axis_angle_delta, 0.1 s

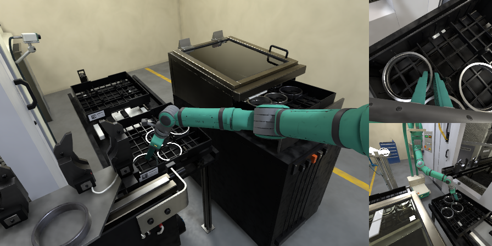R 884 151 743, 41 31 -86, 70 -71 8, 16. Camera 79 409 1429, 73 -43 -54, -55 -83 -9

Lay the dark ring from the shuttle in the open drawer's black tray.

position: -0.1 0.0 0.7
